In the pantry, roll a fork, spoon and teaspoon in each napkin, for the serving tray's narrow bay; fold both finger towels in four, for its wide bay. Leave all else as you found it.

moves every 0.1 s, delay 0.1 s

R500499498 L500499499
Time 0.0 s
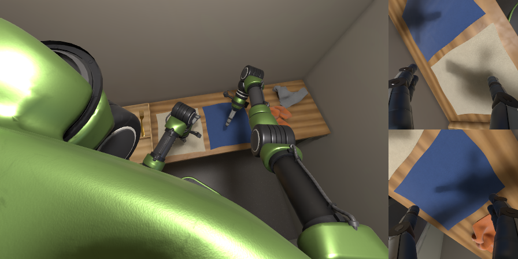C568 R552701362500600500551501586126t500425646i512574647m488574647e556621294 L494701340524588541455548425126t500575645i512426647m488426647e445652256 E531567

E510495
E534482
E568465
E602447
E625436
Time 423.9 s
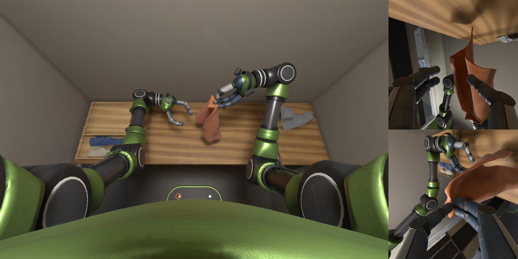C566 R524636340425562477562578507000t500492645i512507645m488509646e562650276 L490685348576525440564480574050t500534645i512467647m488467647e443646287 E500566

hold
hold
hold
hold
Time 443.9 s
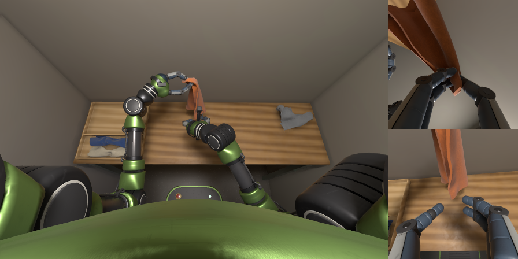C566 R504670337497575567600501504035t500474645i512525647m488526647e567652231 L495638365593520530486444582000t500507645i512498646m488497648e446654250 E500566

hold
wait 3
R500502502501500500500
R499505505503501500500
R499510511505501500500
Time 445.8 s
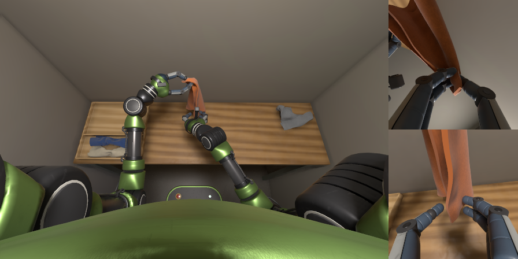C566 R503681351502561579600500498035t500474645i512525647m488526647e565653234 L495638365593520530486444582000t500507645i512498646m488497648e446654249 E500566

Rt500505500i500495500m500495500
Ri500495500m500495500
Rt500505500i500495500m500495500
Rt500505500i500495500m500495500
Ri500495500m500495500
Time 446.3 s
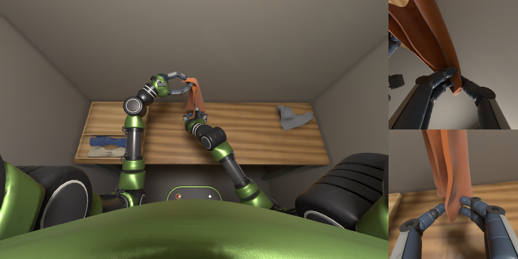C566 R503681351502561579600500498024t500479645i512520647m488520647e565653234 L495638365593520530486444582000t500507645i512498646m488497648e446654249 E500566

Rt500505500i500495500m500495500
Rt500505500i500495500m500495500
Ri500495500m500495500
Rt500505500i500495500m500495500
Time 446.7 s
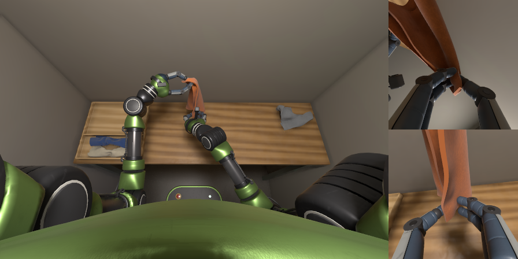C566 R503681351502561579600500498013t500485645i512514647m488515647e565653234 L495638365593520530486444582000t500507645i512498646m488497648e446654249 E500566

Rt500505500i500495500m500495500
Ri500495500m500495500
Rt500505500i500494500m500494500
Rt500505500i500494500m500494500
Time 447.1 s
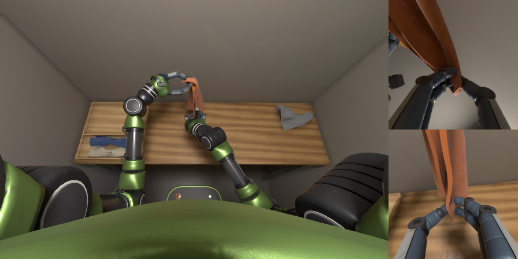C566 R503681351502561579600500498003t500489646i512510647m488509647e565653234 L495638365593520530486444582000t500507645i512498646m488497648e446654249 E500566

Rt500506500i500493499m500494500
Rt500502499i500491498m500493499
Rt500513494i500488495m500489495
Rt500524487i500480490m500481490
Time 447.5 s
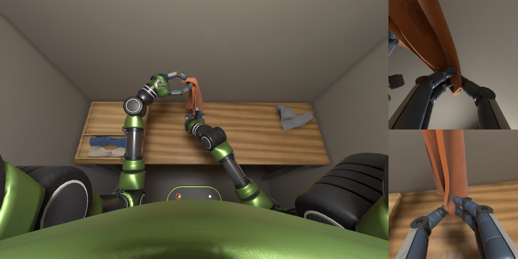C566 R503681351502561579600500498000t500490647i512508649m488506648e565653234 L495638365593520530486444582000t500507645i512498646m488497648e446654249 E500566

Rt500532480i500474485m500476485
Rt500531481m500477487
Ri500475486
hold
hold
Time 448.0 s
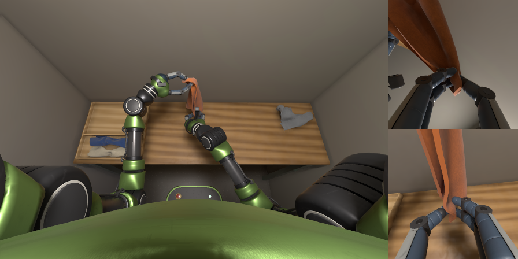C566 R503681351502561579600500498000t500492646i512506648m488503647e565653234 L495638365593520530486444582000t500507645i512498646m488497648e446654249 E500566

hold
R500497498499500501500 L501500499501501502500
R500495496 L501500500502503505500
R501492494497500501500 L502501502504505508500
R501490491496499501500 L502502504506507511500
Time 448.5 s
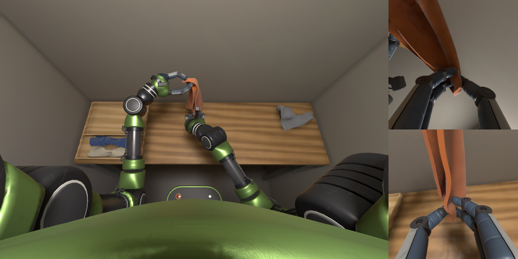C566 R503681351501562578600501498000t500492646i512506648m488503647e565653234 L496638365593523529489443581000t500507645i512498646m488497648e446654250 E500566

R501488490495499502500 L503502505507509513500
R501487489494499502500 L504502505507509514500
R501486489494499502500 L504501505507509514500
R501486489494499502500 L504502505507509514500
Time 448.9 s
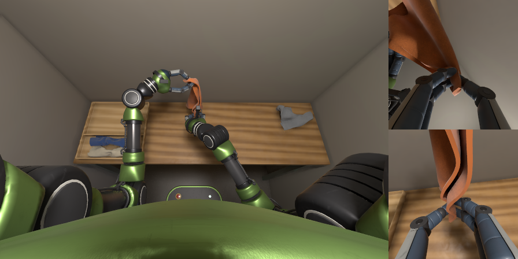C566 R503677348499566575600503499000t500492646i512506648m488503647e566653233 L496640367592533523504437577000t500507645i512498646m488497648e446654256 E500566

R501486489495499502500 L503502504507509514500
R501486489495499502500 L503502504507510514500
R501487489495499501500 L503502504507510514500
R501487489494499501500 L504502505507510514500
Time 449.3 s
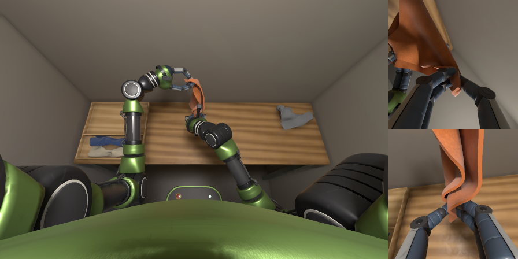C566 R503673345497571571600505500000t500492646i512506648m488503647e566653233 L497641369588545516521433571000t500507645i512498646m488497648e446653263 E500566

R501487489494499501500 L504503505508509515500
R501487489494499502500 L504503505507509515500
R501487488494498502500 L504504504507509515500
R502487488494498502500 L504504504507509514500
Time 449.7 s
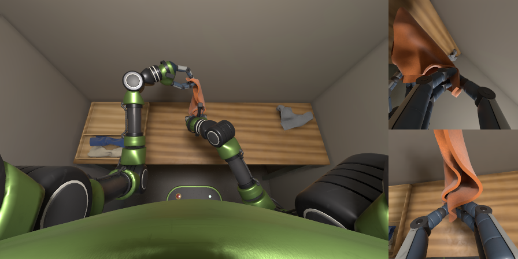C566 R503669341495575566600506500000t500492646i512506648m488503647e565653233 L499642370581558512539433563000t500507645i512498646m488497648e446652270 E500566

R501487488494498502500 L504506504507510514500
R501488488494499502500 L504508504507510514500
R501489488493499502500 L504510503507510514500
R501489488493499502500 L504511503507509514500
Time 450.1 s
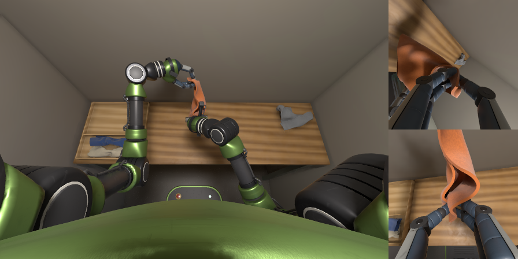C566 R504666338492579561600509502000t500492646i512506648m488503647e565653233 L499645372572569509555435553000t500507645i512498646m488497648e447650277 E500566

R501490487493498502500 L504512503507509514500
R500490487493498502500 L504512503508509514500
R500492487493498502500 L505513503508509514500
R500493487493499502500 L505513503507509515500
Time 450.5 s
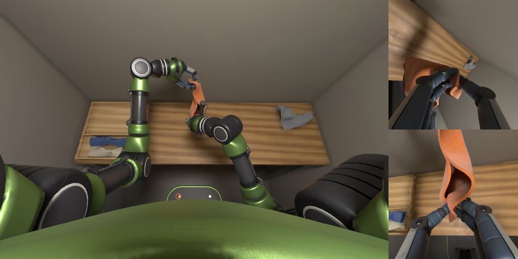C566 R504663334489583555599511503000t500492646i512506648m488503647e564653234 L501649373562578508569441542000t500507645i512499646m488497648e448648281 E500566

R501495487493499503500 L505513504507509515500
R501496487492499503500 L505513504507510514500
R501497488492498503500 L505514503507510514500
R500497488492498502500 L505514502507510514500
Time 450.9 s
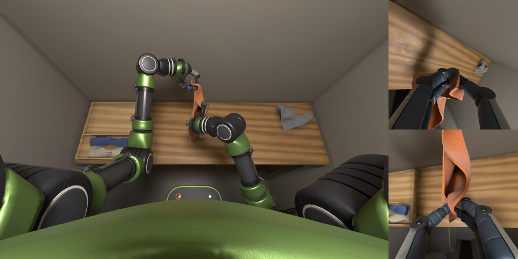C566 R504661330486587548599514503000t500492646i512506648m488503647e563653234 L502654374550586508581450530000t500507645i512499646m488497648e450647284 E500566

R500497488493498502500 L504514502507509514500
R500497488493498502500 L504514502507509514500
R500497489494499502500 L503511502507508512500
R500497491495499501500 L503508501505506510500
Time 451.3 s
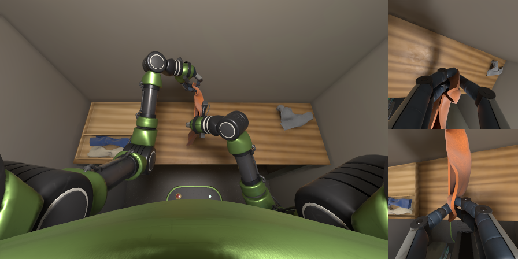C566 R504661327483590540598517504000t500492646i512506648m488503647e562653235 L503659375537592510590461518000t500507645i512499646m488497648e452646287 E500566

R500498493 L502505501504504506500
hold
hold
hold
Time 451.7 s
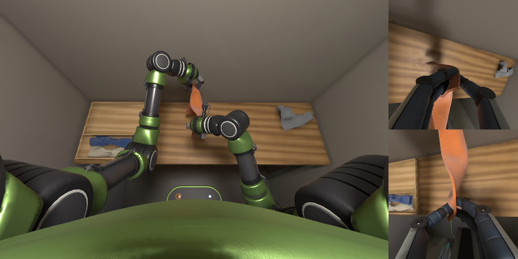C566 R504660325482591537598518504000t500492646i512505648m488503646e562653236 L503661376531594513594467512000t500507645i512499645m488497648e454645288 E500566

hold
hold
hold
hold
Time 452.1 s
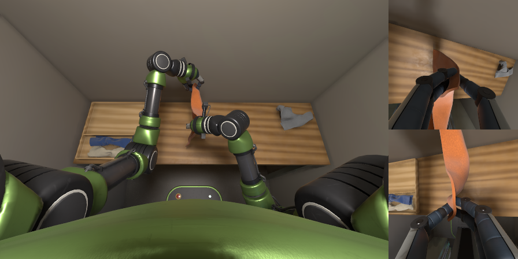C566 R504660325482591537598518504000t500492646i512505648m488503646e562653236 L503661376532594513594467512000t500507645i512499645m488497648e454645288 E500566

hold
hold
hold
hold
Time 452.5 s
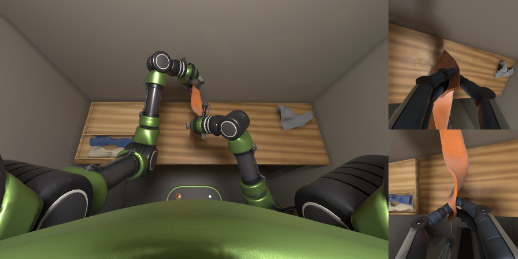C566 R504660325482591537598518504000t500492646i512505648m488503646e562653236 L503661376532594513594467512000t500507645i512499645m488497648e454645287 E500566

hold
hold
hold
hold
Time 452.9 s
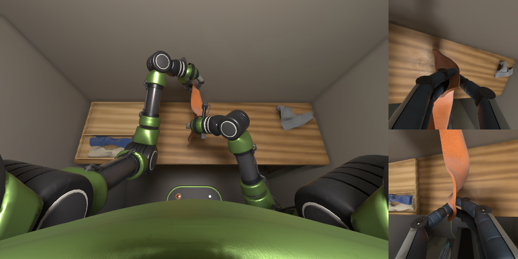C566 R504660325482591537598518504000t500492646i512505648m488503646e562653236 L503661376532594513594467512000t500507645i512499645m488497648e454645287 E500566

hold
hold
hold
hold
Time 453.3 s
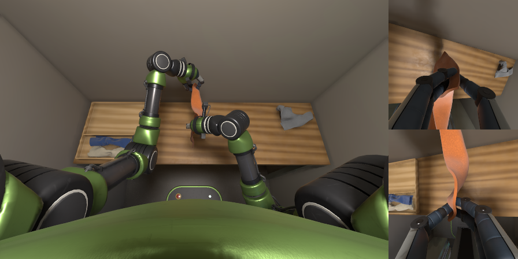C566 R504660325482591537598518504000t500492646i512505648m488503646e562653236 L503661376532594513594467512000t500507645i512499645m488497648e454645288 E500566

hold
hold
hold
hold
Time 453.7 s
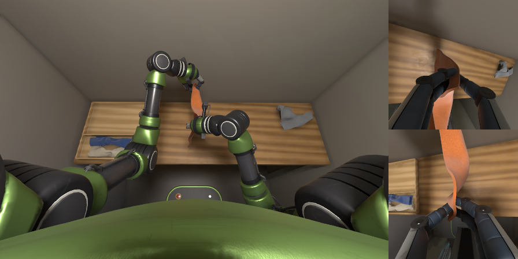C566 R504660325482591537598518504000t500492646i512505648m488503646e562653236 L503661376532594513594467512000t500507645i512499645m488497648e454645288 E500566

hold
hold
hold
hold
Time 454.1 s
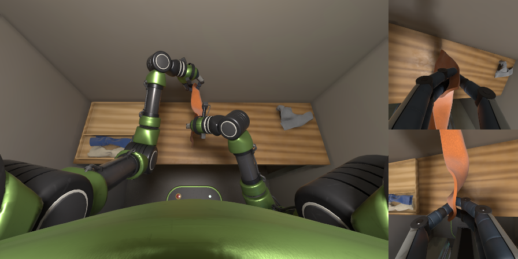C566 R504660325482591537598518504000t500492646i512505648m488503646e562653236 L503661376532594513594467512000t500507645i512499645m488497648e454645288 E500566

hold
hold
hold
hold
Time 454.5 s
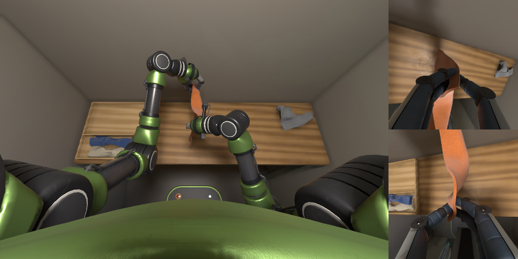C566 R504660325482591537598518504000t500492646i512505648m488503646e562653236 L503661376532594513594467512000t500507645i512499645m488497648e454645288 E500566

hold
hold
hold
hold
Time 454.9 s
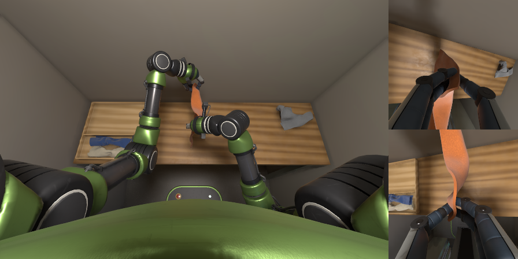C566 R504660325482591537598518504000t500492646i512505648m488503646e562653236 L503661376532594513594467512000t500507645i512499645m488497648e454645288 E500566

hold
hold
hold
hold
